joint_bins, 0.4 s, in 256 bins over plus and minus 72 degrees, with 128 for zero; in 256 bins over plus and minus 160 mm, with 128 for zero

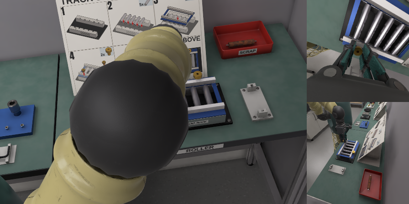R joints 152 14 36 114 146 55 165, 619 -28 934, 1 1 -100, 90 -43 0, 22. Torso joints 429. Camera 219 -543 1700, 38 55 -74, 77 -63 -7

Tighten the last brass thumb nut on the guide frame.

128 128 128 128 128 128 128 80 128
